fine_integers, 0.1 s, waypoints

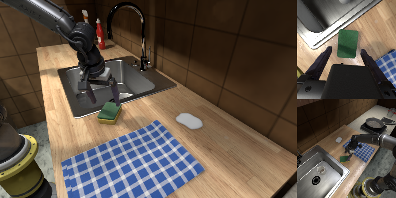R 335 -45 991, 17 19 -97, 76 -65 0, 78. Camera 215 -529 1320, 43 71 -56, 85 -52 0
33457,-4486,99124,-27380,-12568,-3575,7778

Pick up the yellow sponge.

33464,-4489,99034,-27384,-12568,-3580,7778
